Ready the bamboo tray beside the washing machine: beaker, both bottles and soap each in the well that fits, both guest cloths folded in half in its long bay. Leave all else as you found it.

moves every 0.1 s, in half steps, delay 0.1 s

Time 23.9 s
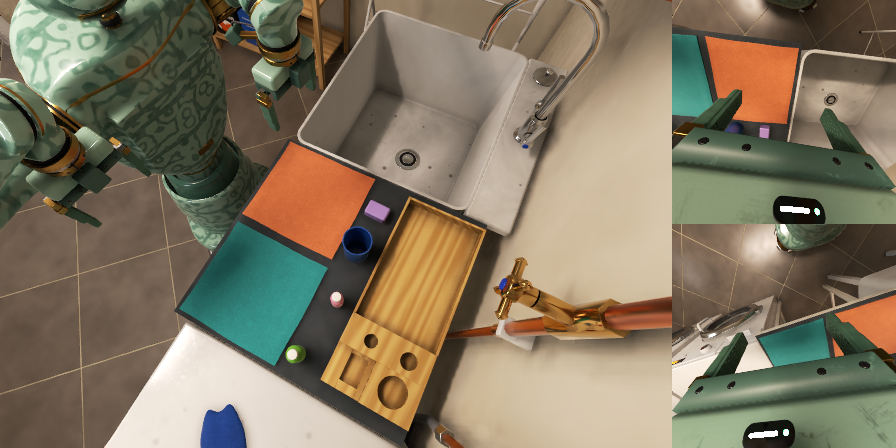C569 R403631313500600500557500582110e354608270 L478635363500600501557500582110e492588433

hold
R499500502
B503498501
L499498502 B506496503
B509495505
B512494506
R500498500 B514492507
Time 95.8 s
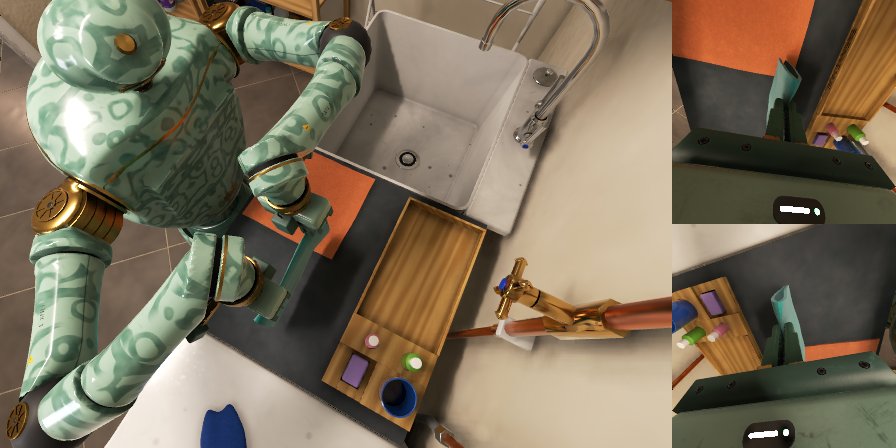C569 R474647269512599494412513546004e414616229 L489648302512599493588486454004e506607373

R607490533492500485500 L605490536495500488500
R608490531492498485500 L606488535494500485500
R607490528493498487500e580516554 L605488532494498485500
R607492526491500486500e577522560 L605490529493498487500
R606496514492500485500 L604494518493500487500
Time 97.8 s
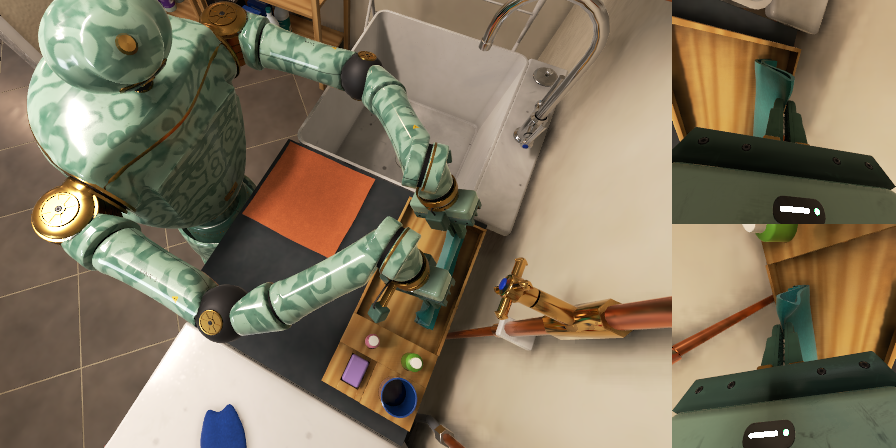C569 R546663271550583475426555538004e452640259 L561664303549583475574445462004e515638386

R462544516493500492500 L463542518496500491500
R460544515493500492500 L463540518496500491500
R459542517496500491500 L461540518496500491500
R459540517496500491500 L460540519496498491500
R461536518493500492500 L460536519495498493500
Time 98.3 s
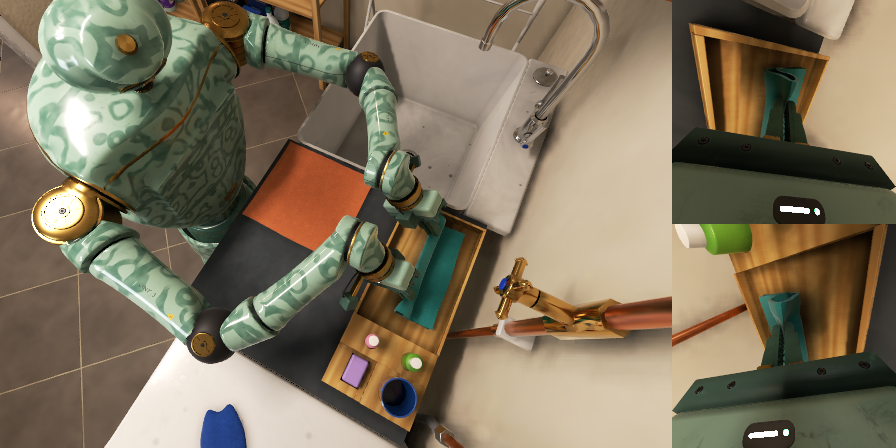C569 R536674276556578472431563536004e445650252 L551675308556577471569437464004e516647396

R465532515495500493500e477522483 L464530517497500494500
R477520508 L478518511
L491508504499500497500
hold
hold
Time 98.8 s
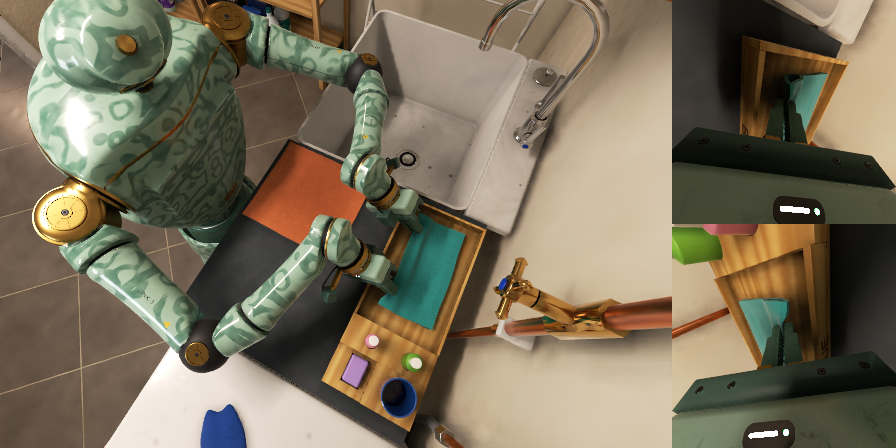C569 R530679278559575470434566534004e442653250 L545681311560574470566433466004e516651399

R497502496498502499500 L498498499
hold
hold
hold
R496500498498500499515 L498500499500500500515
hold
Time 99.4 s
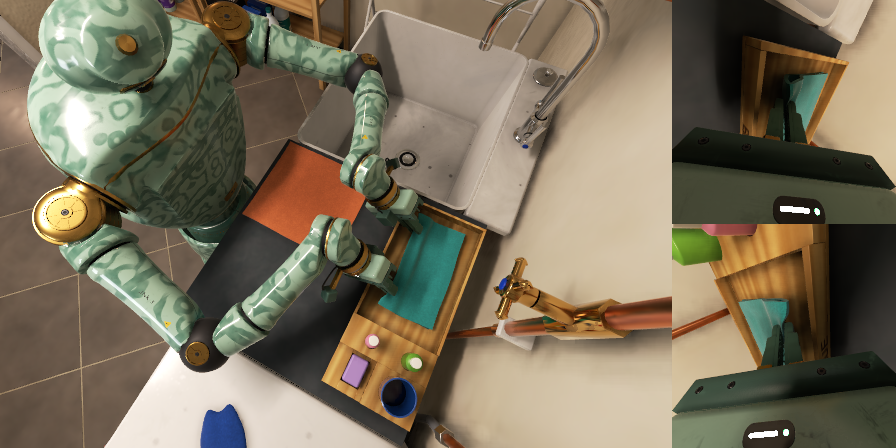C569 R530679278560574470434567534004e442653250 L545681311560574470566433466004e516651399

hold
R498500499500500500500
hold
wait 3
L497496501
hold
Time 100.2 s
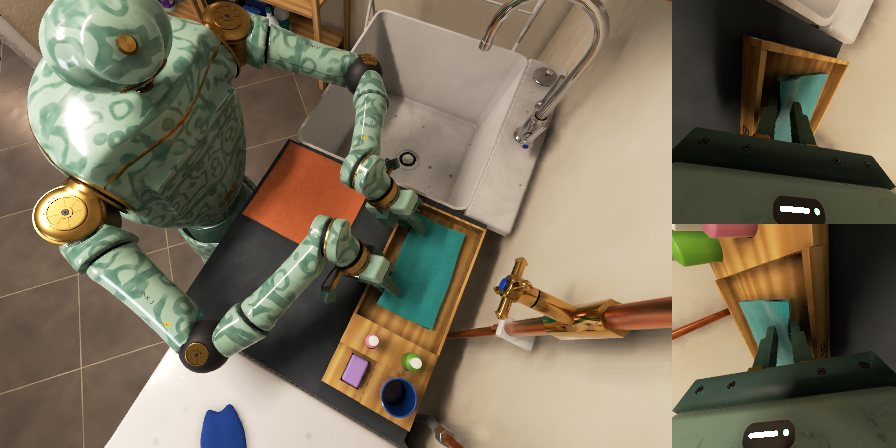C569 R530679278560574470434567534019e442653250 L545681311560574470566433466019e516651399

R500500500
hold
hold
R484480509 L484480509
R465458518 L465458518
R449438527 L447438526
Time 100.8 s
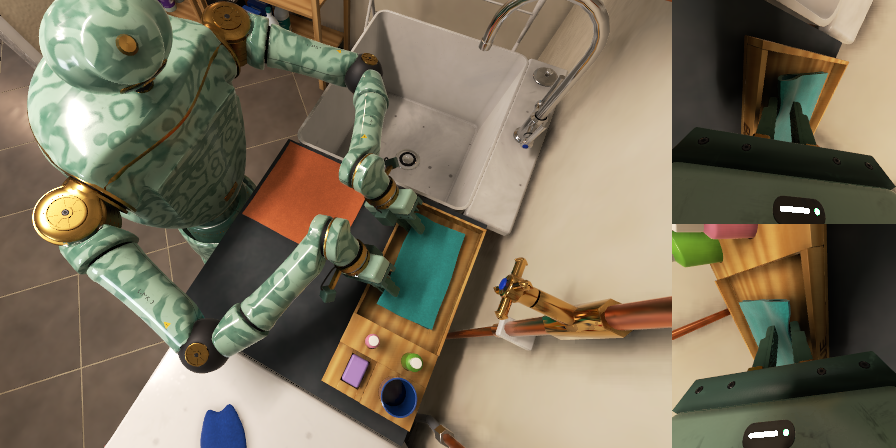C569 R529678279560574470434567534019e441653249 L544679311560574470566433466019e516650400

R440436536501500503526 L436436534502500501526
R436448543503500506500 L436450543503500506500
R436468547506502515500 L438470548508500515500
R435490553512502525500 L437490553513500523500
R434504560517502532500 L437506557518500530500
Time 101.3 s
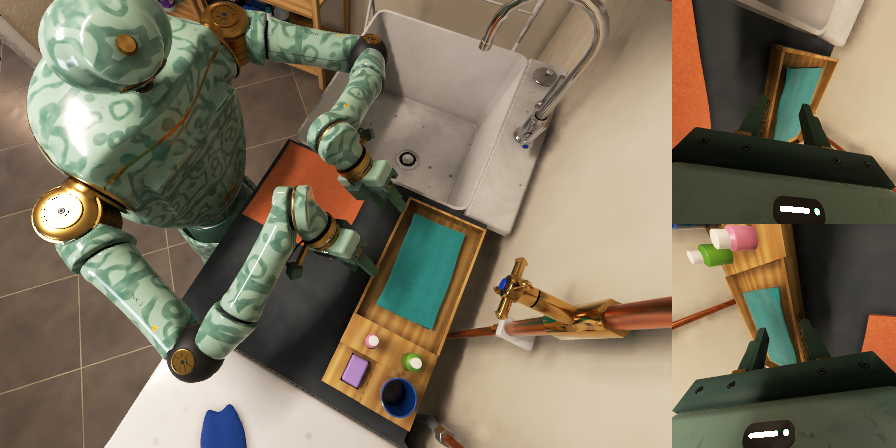C569 R513665288556578471431563536045e442643247 L528666321556578471569437464045e519641404

R432512563519502533500 L437514562518500535500
R432512563519502533500 L436514563518500535500
R431512565518502535500 L434514564519500536500
R431512565519502536500 L434512562519500536500
R431512565519502536500e516484517 L434512562519500536500
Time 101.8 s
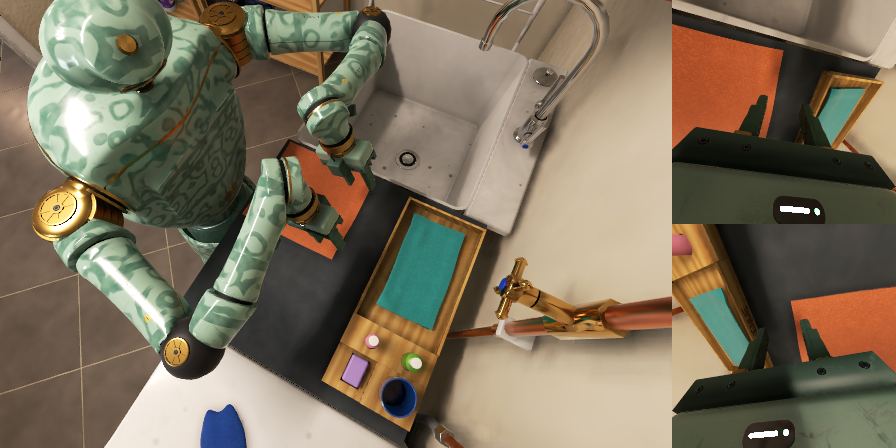C569 R495668304531594484417535544045e446631249 L511669337531594484583465456045e519632413

R431510565519502533500e516492520 L434512562519502533500
R435508561517500532500e514496517 L441510559517502532500
R443506551514500528500e512500516 L447508551514500528500
R466504529509502516500e507502508 L468504530511500517500
R487502511 L487500511
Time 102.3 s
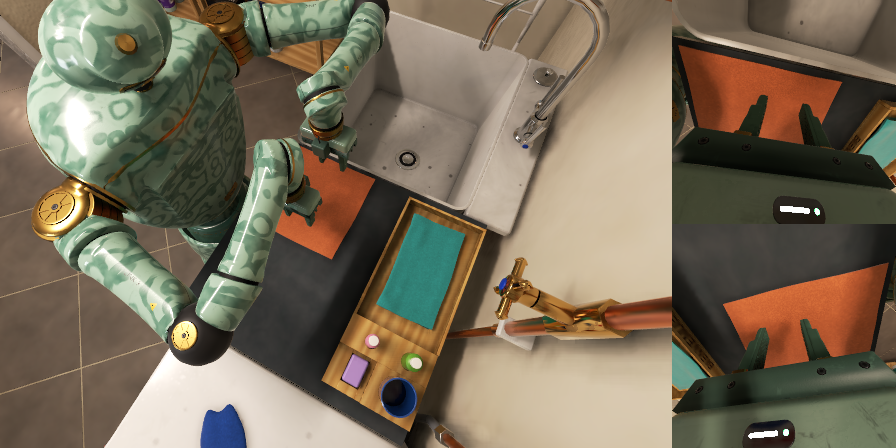C569 R478671320502600498412503548045e449628254 L496672352503600498588496453045e519628421

hold
hold
hold
hold
R495522502502498501500 L493526496
R490544501 L486548492
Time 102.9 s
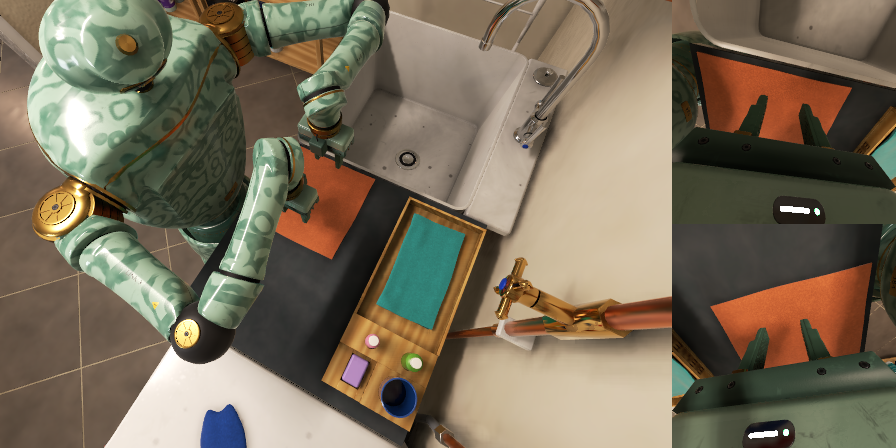C569 R476671321500600500412500548045e450629254 L494672354500600500588500452045e519628421

R489552499500498500500 L484552491e502548492
R491544500 L488544493497498501500
R493534501 L492536498
R496524500 L497526501500500500500
R498512499 L499512502
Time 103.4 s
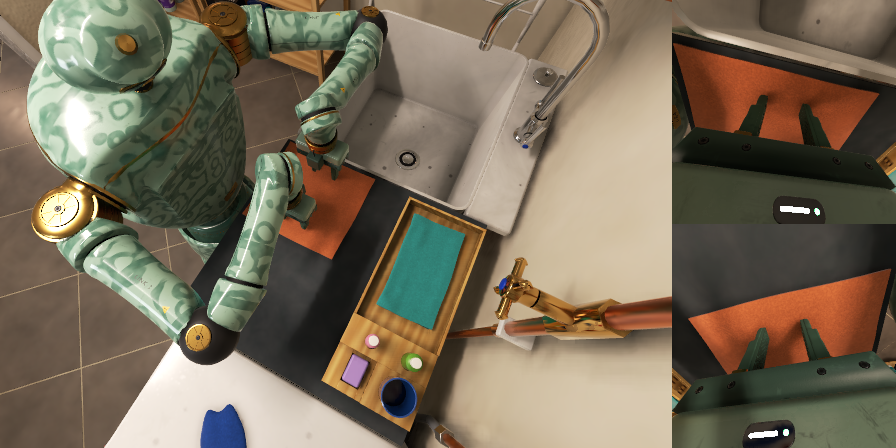C569 R474683321500600500412500547045e449638253 L491684352499600499588500453045e518638419

hold
hold
R500504500500500500493 L499506502500500500493
hold
R498504499499500502493
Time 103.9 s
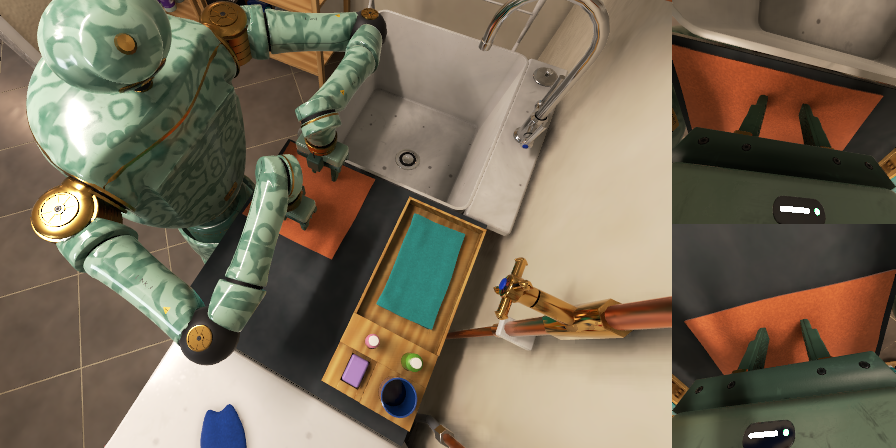C569 R474684321500600500412500547039e448639253 L491685352500600499588500453045e518639419

L500504500500500500493
R500504500500500500493
L500506500500500500493
R498504499500500500493
L500504500502500501493
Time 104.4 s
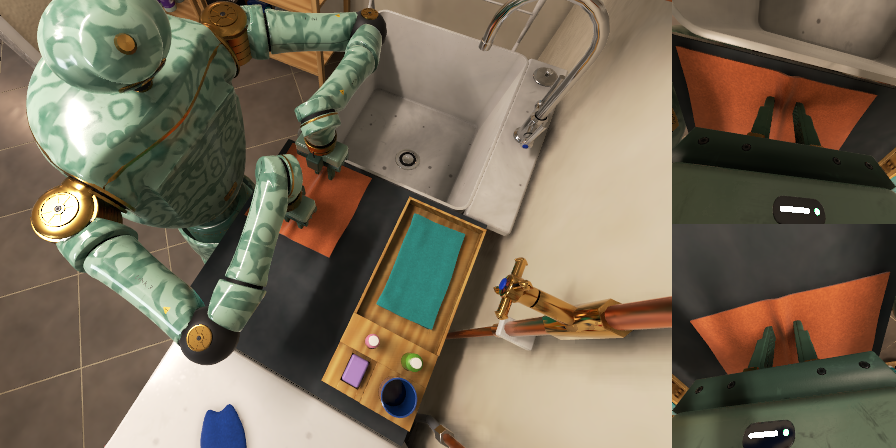C569 R474684321500600500412500547027e448639253 L491685352500600499588500453027e518639419

R500504500499500502493
L500506500500500500493
R500504500500500500494
L499504502500500500494
R498504499502500501497
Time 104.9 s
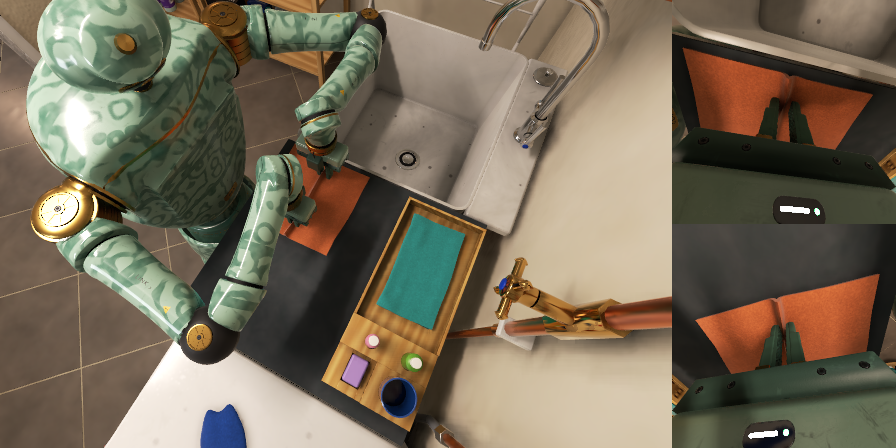C569 R474684321500600500412500547008e448639253 L491685352500600499588500453015e518639419

L500506500500500500497
hold
L500504500500500500497
R500504500499500502497
hold
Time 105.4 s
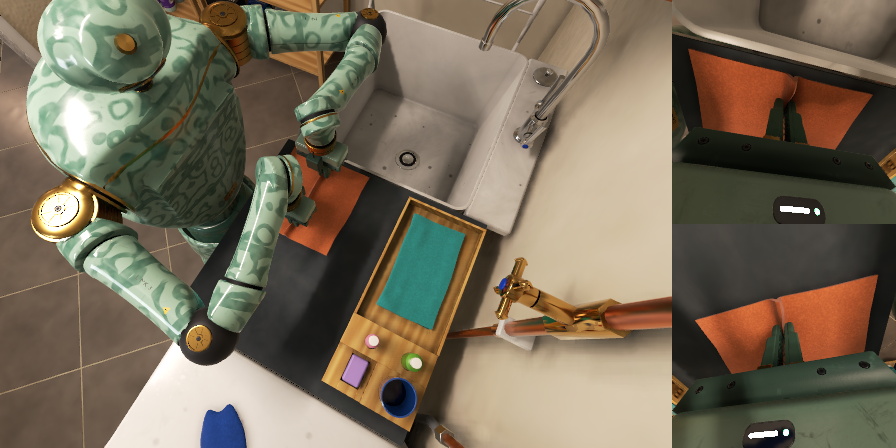C569 R474684321500600501412500547005e448639253 L491685352500600499588500453004e518639419

hold
R500504500500500500504
L502506501500500500504
hold
hold
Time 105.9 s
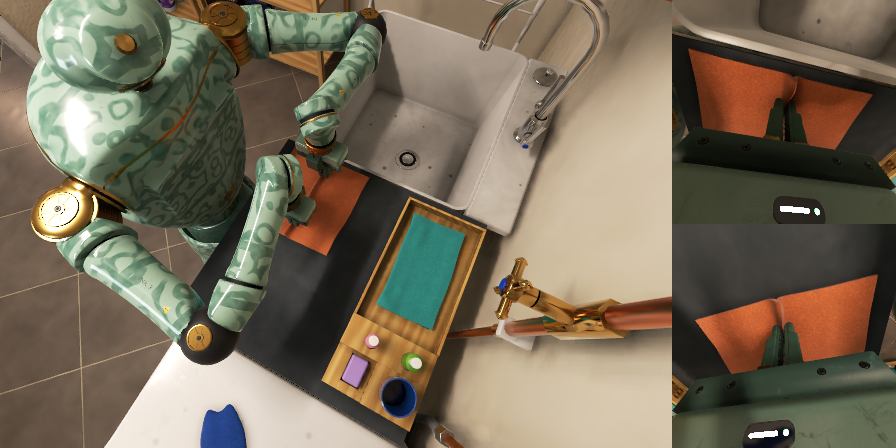C569 R474684321500600500412500547004e448639253 L491685352500600499588500453004e518639419

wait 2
R501480498 L501482498503500499500
R504454497500502500500e504464500 L504454497503502499500
R513428489497502496500e503446499 L512428491499502497500
R523414483496500495500 L520414484498500495500
R530406478497500494500 L528406477497500494500
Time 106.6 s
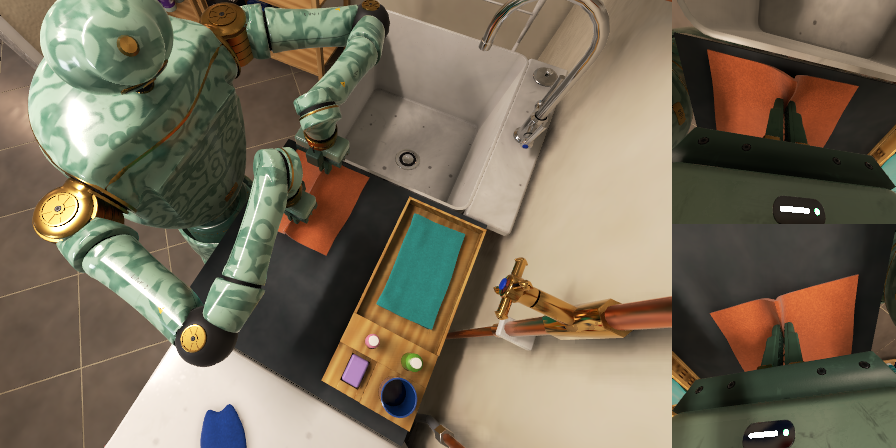C569 R476675320501600500412501548004e449632253 L492677351501600500588499452004e519632418

R536406472495500493500 L536406472497500494500
R545412463494500490500e488442501 L545412463496500491500e494448477
R557424453494500490500e491462500 L554422454495500488500
R568446441493500487500 L565444442491500486500
R575464433491498484500 L575464433491498484500
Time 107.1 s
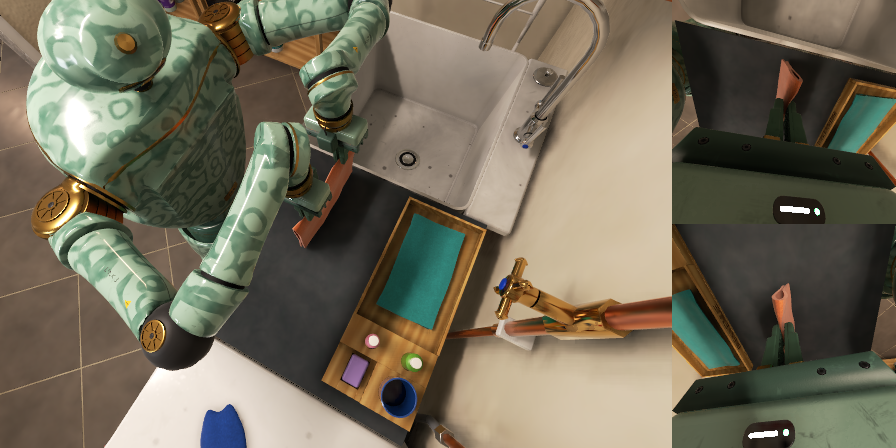C569 R487651311508600496412509547004e447615253 L504653342508600497588491452004e518615412

R579476429489498483500 L579476429490498481500
R580484427489500483500e508526502 L581482430490500481500
R582488428491500484500e512538504 L583488431489500483500
R584492429491498484500e517540511 L583492431491498484500
R583494436489498483500e520542518 L583494436492498482500
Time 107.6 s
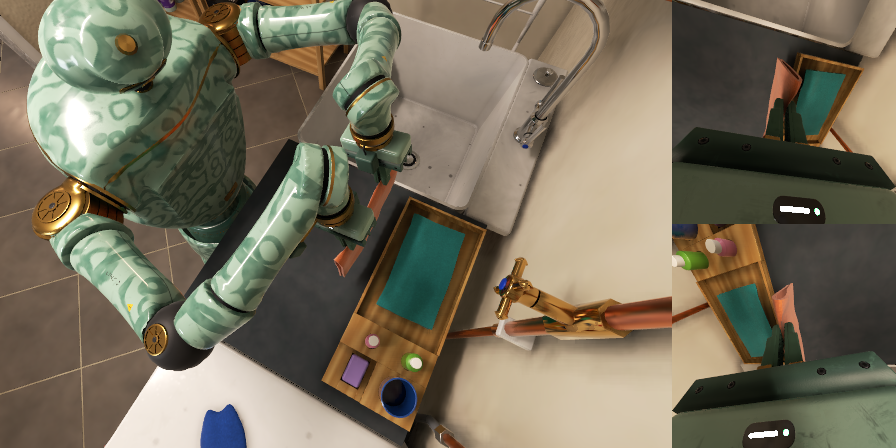C569 R509644293521597489414524545004e447619253 L525646324521597489586476454004e517617398

R580496441490500481500 L582496442490500481500
R579502450491500484500 L581502451491500484500
R580504452491500484500 L581504455491500484500
R579506454491500484500 L580506457492500482500
R578508456491500484500 L580506457492500482500
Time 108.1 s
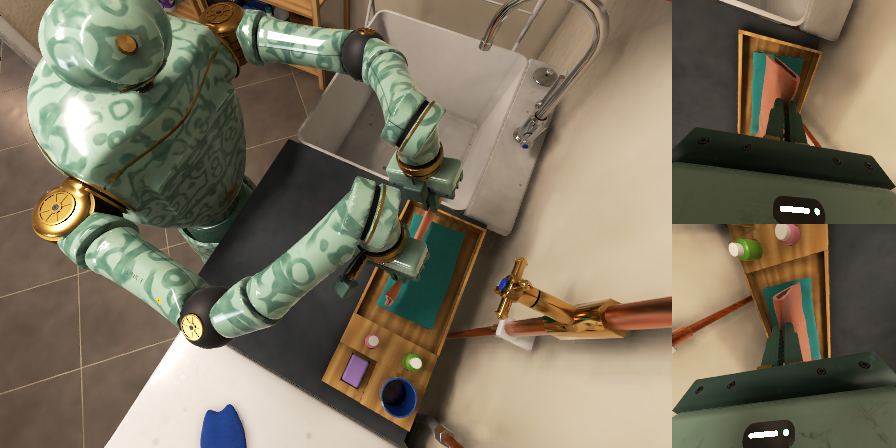C569 R531644278534593483418538543004e454627261 L547645309533593483582462457004e514623383

R577510458489500483500 L579508459492500482500
R573514462491500484500 L575514463491500484500
R547526476493500487500 L549528477493500487500
R519538490 L521540491
R497548501496500495500 L499548502498500495500
